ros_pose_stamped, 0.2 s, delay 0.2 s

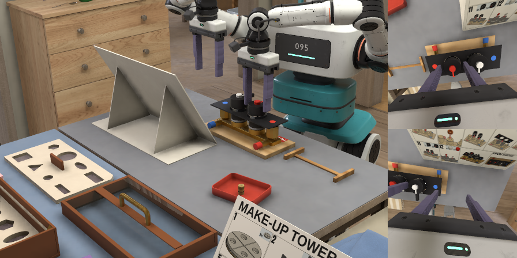R 398 -201 182, -1 0 -100, -23 -97 0, 90. L 445 13 123, 0 0 -100, -23 -97 0, 69. Base. Camera 1863 886 791, -72 -57 -41, -61 79 -3
right_pose: {position: {x: 0.3976, y: -0.2015, z: 0.1817}, orientation: {x: 0.993, y: -0.117, z: -0.003, w: 0.000}}
right_gripper: {position: 0.0895}
left_pose: {position: {x: 0.4452, y: 0.0135, z: 0.1231}, orientation: {x: 0.993, y: -0.117, z: 0.001, w: 0.001}}
left_gripper: {position: 0.0695}
base: {forward: 0.0000, left: 0.0000, turn_left: 0.000}

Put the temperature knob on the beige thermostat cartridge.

right_pose: {position: {x: 0.3977, y: -0.2014, z: 0.1819}, orientation: {x: 0.993, y: -0.117, z: -0.002, w: 0.001}}
left_pose: {position: {x: 0.4533, y: 0.0499, z: 0.1889}, orientation: {x: 0.993, y: -0.117, z: 0.001, w: 0.000}}
left_gripper: {position: 0.0895}
